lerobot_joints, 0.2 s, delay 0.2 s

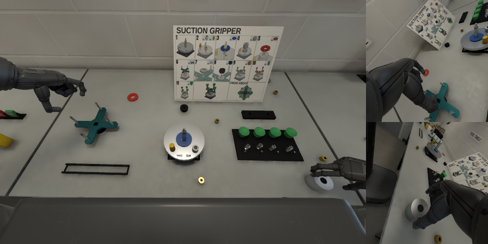R joints 85 133 -100 123 124 -67 -83, 192 -442 64, 0 0 -100, 49 87 0, 72, tips 12 -3 105, 20 81 105, 5 81 106, -8 34 55, -18 33 50. L joints 79 98 -61 130 108 -67 0, 369 310 211, -6 -6 -100, -82 57 2, 37, tips 13 -5 95, 13 -73 96, 5 -36 62, -9 -34 55, -18 -33 50. Torso joints 690. Base. Head 0 57. Camera 120 0 497, 54 0 -84, 0 -100 0
{"right_j1.pos": 84.5, "right_j2.pos": 133.1, "right_j3.pos": -100.2, "right_j4.pos": 122.7, "right_j5.pos": 123.6, "right_j6.pos": -67.1, "right_j7.pos": -83.0, "right_grip.pos": 89, "right_thumb_x.pos": 12.3, "right_thumb_y.pos": -3.3, "right_thumb_z.pos": 104.8, "right_index_x.pos": 19.7, "right_index_y.pos": 81.4, "right_index_z.pos": 105.2, "right_middle_x.pos": 5.4, "right_middle_y.pos": 81.4, "right_middle_z.pos": 105.5, "right_ring_x.pos": -8.1, "right_ring_y.pos": 34.2, "right_ring_z.pos": 54.9, "right_little_x.pos": -18.1, "right_little_y.pos": 32.7, "right_little_z.pos": 49.9, "left_j1.pos": 78.7, "left_j2.pos": 98.2, "left_j3.pos": -60.9, "left_j4.pos": 129.8, "left_j5.pos": 107.7, "left_j6.pos": -66.5, "left_j7.pos": 0.0, "left_grip.pos": 46, "left_thumb_x.pos": 12.6, "left_thumb_y.pos": -4.8, "left_thumb_z.pos": 95.2, "left_index_x.pos": 12.8, "left_index_y.pos": -73.1, "left_index_z.pos": 95.5, "left_middle_x.pos": 5.2, "left_middle_y.pos": -36.2, "left_middle_z.pos": 62.0, "left_ring_x.pos": -8.7, "left_ring_y.pos": -34.0, "left_ring_z.pos": 55.3, "left_little_x.pos": -18.2, "left_little_y.pos": -32.5, "left_little_z.pos": 50.0, "t1.pos": 689.9, "forward.pos": 0.0, "left.pos": 0.0, "turn_left.pos": 0.0, "pan.pos": 0.1, "tilt.pos": 57.2}

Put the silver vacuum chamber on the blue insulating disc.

{"right_j1.pos": 84.6, "right_j2.pos": 132.8, "right_j3.pos": -101.5, "right_j4.pos": 122.4, "right_j5.pos": 123.1, "right_j6.pos": -66.3, "right_j7.pos": -83.6, "right_grip.pos": 89, "right_thumb_x.pos": 12.4, "right_thumb_y.pos": -3.2, "right_thumb_z.pos": 104.8, "right_index_x.pos": 19.6, "right_index_y.pos": 80.7, "right_index_z.pos": 105.1, "right_middle_x.pos": 5.3, "right_middle_y.pos": 80.8, "right_middle_z.pos": 105.5, "right_ring_x.pos": -8.1, "right_ring_y.pos": 34.2, "right_ring_z.pos": 54.3, "right_little_x.pos": -17.9, "right_little_y.pos": 32.7, "right_little_z.pos": 49.3, "left_j1.pos": 78.9, "left_j2.pos": 104.9, "left_j3.pos": -61.6, "left_j4.pos": 121.2, "left_j5.pos": 106.4, "left_j6.pos": -66.5, "left_j7.pos": -7.0, "left_grip.pos": 46, "left_thumb_x.pos": 12.5, "left_thumb_y.pos": -4.8, "left_thumb_z.pos": 95.2, "left_index_x.pos": 12.8, "left_index_y.pos": -73.1, "left_index_z.pos": 95.6, "left_middle_x.pos": 5.2, "left_middle_y.pos": -36.2, "left_middle_z.pos": 62.1, "left_ring_x.pos": -8.8, "left_ring_y.pos": -34.0, "left_ring_z.pos": 55.2, "left_little_x.pos": -17.9, "left_little_y.pos": -32.5, "left_little_z.pos": 50.2, "t1.pos": 689.5, "forward.pos": 0.1, "left.pos": 0.1, "turn_left.pos": 0.0, "pan.pos": 0.0, "tilt.pos": 57.2}
